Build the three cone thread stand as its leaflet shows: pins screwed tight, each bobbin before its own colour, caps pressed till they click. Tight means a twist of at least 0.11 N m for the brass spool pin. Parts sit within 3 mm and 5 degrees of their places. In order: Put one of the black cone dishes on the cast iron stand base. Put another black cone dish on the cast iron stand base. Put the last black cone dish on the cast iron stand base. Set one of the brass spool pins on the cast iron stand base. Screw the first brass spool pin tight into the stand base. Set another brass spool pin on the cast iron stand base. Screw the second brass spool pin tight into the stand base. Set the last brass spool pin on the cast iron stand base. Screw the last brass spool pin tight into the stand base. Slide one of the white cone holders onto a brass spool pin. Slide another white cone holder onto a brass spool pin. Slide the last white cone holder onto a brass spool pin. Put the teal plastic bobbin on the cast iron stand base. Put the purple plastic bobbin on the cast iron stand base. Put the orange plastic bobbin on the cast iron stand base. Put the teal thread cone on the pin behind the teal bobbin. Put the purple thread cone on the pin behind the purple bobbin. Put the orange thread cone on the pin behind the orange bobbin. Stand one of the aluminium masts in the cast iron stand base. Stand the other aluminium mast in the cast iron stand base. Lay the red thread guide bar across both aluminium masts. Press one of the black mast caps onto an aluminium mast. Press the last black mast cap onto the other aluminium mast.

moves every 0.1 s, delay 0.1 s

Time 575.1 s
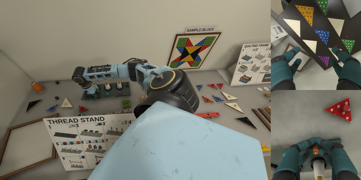C552 R430650353499600505400498502000t518495630i519506630m481514630r481485630e506582346 L384580202500600501446501416081t518548631i519452631m481451631r481548631e424536138 E436552

Rt500494500i500504499m500497498r500503498
Rt500487501i500513501m500504500r500496500
R501501501t500487502i500514502m500505501r500496501
Rm500505501r500496501
Rm500505501r500496501
Rt500499500i500502500r500496501
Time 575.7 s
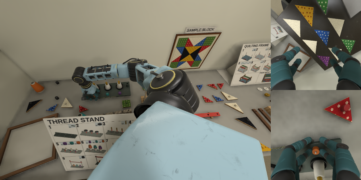C552 R430651353499600505400498502022t518481631i519518631m481518631r481482630e506582346 L384580202500600501446501416081t518548631i519452631m481451631r481548631e424536138 E436552

Rt500497500i500504500m500507501r500493501
R501499499i500503500r500493501
R501498499m500506501r500493501
Rr500494501
Rm500503500
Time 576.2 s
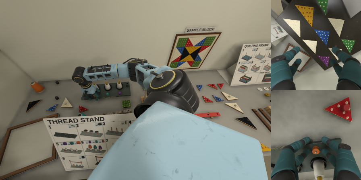C552 R430650353499600505400499502028t518478631i519522631m481525632r481475631e506582346 L384580202500600501446501416081t518548631i519452631m481451631r481548631e424536137 E436552

Rm500498500r500501500
Rr500503500
hold
Rr500503500
R501499500t500499500i500501500r500501500
R500493499
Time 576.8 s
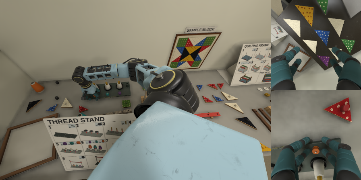C552 R430650352499600505400498502029t518477631i519522631m481523632r481477632e506582346 L384580202500600501446501416081t518548631i519452631m481451631r481548631e424536137 E436552

R500486498t500498500i500502500m500501500r500498500
R500476496
R500469494t500497500i500503500m500503500r500497500
R499465489500503500500
R498465484499507500500t500496500i500504500m500504500r500496500
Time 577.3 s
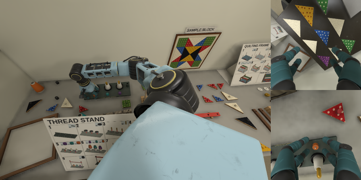C552 R429642351498600505400498503035t518474631i519525631m481526632r481474632e507580347 L384580202500600501446501416081t518548631i519452631m481451631r481548631e424536137 E436552

R497471480499512500500
R497477478498517500500t500496500i500505500m500505500r500495500e493496500
R497483476498521500500
R498486474498523500500t500496500i500505500m500505500r500495500
R497488472498523500500
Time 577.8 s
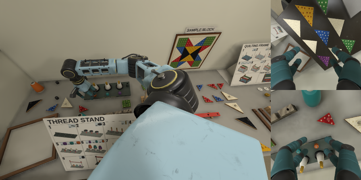C552 R428633343499600504403498524046t518469631i519531631m481531632r481469632e505578347 L384580202500600501446501416081t518548631i519452631m481451631r481548631e424536137 E436552

R497489472499523500500t500495500i500505500m500505500r500495500
R497489471499523501500
R497490471499523501500t500495500i500505500m500505500r500495500
R497490472498523501500
R497491474498523501500t500496500i500505500m500505500r500496500
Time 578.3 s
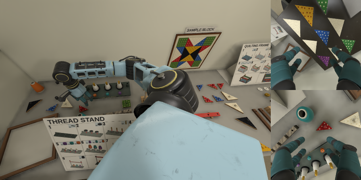C552 R427629332499600503415498553058t518463631i519537631m481537632r481463632e502580345 L384580202500600501446501416081t518548631i519452631m481451631r481548631e424536137 E436552

R498492474498523500500
R498494473498522500500t500497500i500503500r500497500
R498498468499517500500i500502500
R497501463499511501500i500502500m500502500r500498500
R497506464
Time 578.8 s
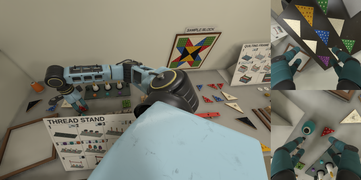C552 R425627321499600501432499573065t518459631i519541631m481540632r481460632e499583342 L384580202500600501446501416081t518548631i519452631m481451631r481548631e424536137 E436552

R497509469
R499512480
R500512488
R501510495
hold
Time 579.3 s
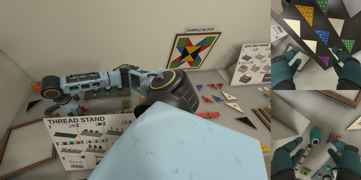C552 R425631313499600501433499575066t518459631i519541631m481542632r481459632e497586339 L384580202500600501446501416081t518548631i519452631m481451631r481548631e424536138 E436552

hold
hold
hold
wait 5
Re498491505
Re496480511
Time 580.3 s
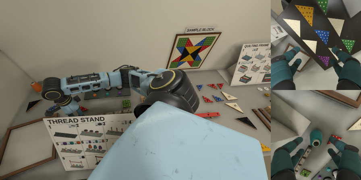C552 R425632312499600501433499574066t518459631i519541631m481542632r481459632e497586339 L384580202500600501446501416081t518548631i519452631m481451631r481548631e424536138 E436552

Re495470515
Re494465516
Re493463515
Re494466512
R502499501
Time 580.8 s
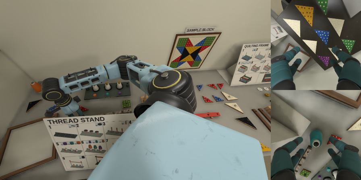C552 R425632312499600501433498574066t518459631i519541631m481542632r481459632e495574345 L384580202500600501446501416081t518548631i519452631m481451631r481548631e424536137 E436552

hold
hold
hold
hold
R501502500
R501506500i500499500
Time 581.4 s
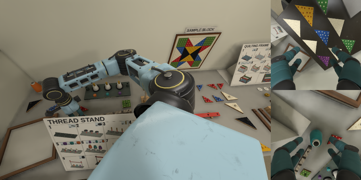C552 R425632312499600501433499575066t518459631i519541631m481542632r481459632e495571346 L384580202500600501446501416081t518548631i519452631m481451631r481548631e424536137 E436552

R502511501
R502516501i500500499
R501519501500500500500t500504499i500493499m500494499r500507499
R500521501t500502500i500498500m500497500r500502500
R500520500t500506499i500491499m500492499r500509499
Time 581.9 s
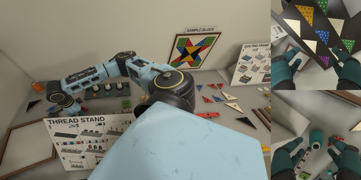C552 R425638313499600500433499575060t518461631i519538631m481539631r481462631e494573345 L384580202500600501446501416081t518548631i519452631m481451631r481548631e424536137 E436552

R501518500t500509499i500487499m500487498r500513498
R502513500t500506499i500491499m500491499r500509499
R502510500t500499500i500501500m500501500r500499500
Rt500494501i500509501m500508501r500491501
Rt500494501i500509501m500508501r500491501
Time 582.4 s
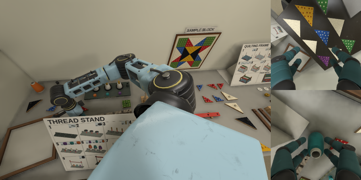C552 R425643313499600500433499575051t518465631i519532630m481533631r481468631e494575344 L384580202500600501446501416081t518548631i519452631m481451631r481548631e424536137 E436552

hold
Rt500505500i500495500m500495500r500505500
Rt500505500i500495500m500495500r500505500
Rt500505500i500495500m500495500r500505500
Rt500505500i500495500m500495500r500505500
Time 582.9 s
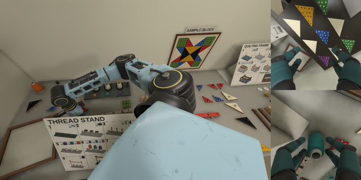C552 R425644313499600500433499575049t518467631i519532631m481532631r481468631e495576344 L384580202500600501446501416081t518548631i519452631m481451631r481548631e424536137 E436552

Rt500505500i500495500m500495500r500505500
Rt500505500i500495500m500495500r500505500
Rt500505500i500495500m500495500r500505500
Rt500505500i500495500m500494500r500505500
Rt500505500i500495500m500494500r500505500
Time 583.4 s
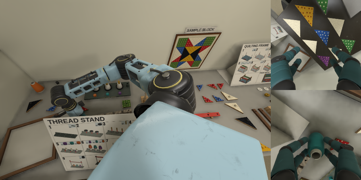C552 R425644313499600501433499575035t518475631i519526631m481525631r481474631e495576344 L384580202500600501446501416081t518548631i519452631m481451631r481548631e424536137 E436552

Rt500505500i500495500m500494500r500505500
Rt500505500i500495500m500494500r500505500
Rt500505500i500498500m500499500r500502500
Rt500504499i500493498m500493498r500507498
Rt500511496i500482494m500481493r500518494
Rt500517492i500472487m500471486r500528487
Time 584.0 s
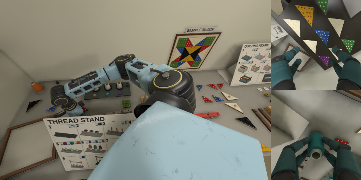C552 R425644313499600501433499575026t518480631i519522631m481521631r481479631e494576344 L384580202500600501446501416081t518548631i519452631m481451631r481548631e424536138 E436552

Rt500518492i500472487m500471486r500529487
Rr500528487
Rt499516494m500473487
hold
Rr500528487
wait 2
R502498500
R502495500
R501492500
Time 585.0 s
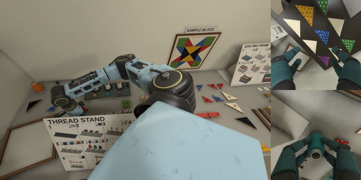C552 R425644313499600501433499575021t519482630i519520630m481518631r481480631e495575344 L384580202500600501446501416081t518548631i519452631m481451631r481548631e424536137 E436552

R501489500e498493502
R501488500
R501487500
R501487500
R501488500
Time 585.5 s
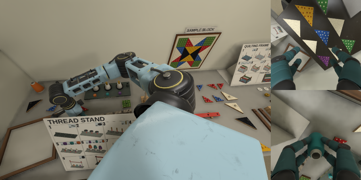C552 R425640313499600501433499575021t519482630i519520630m481518631r481480631e495573345 L384580202500600501446501416081t518548631i519452631m481451631r481548631e424536137 E436552

R501490499
R501492500
hold
hold
hold
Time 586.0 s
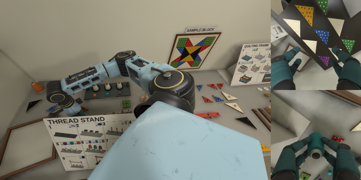C552 R425636313499600500433499575021t519482630i519520630m481518631r481480631e495572345 L384580202500600501446501416081t518548631i519452631m481451631r481548631e424536137 E436552

hold
R502494502
R504488505
R505478509
R507471513
R509467518
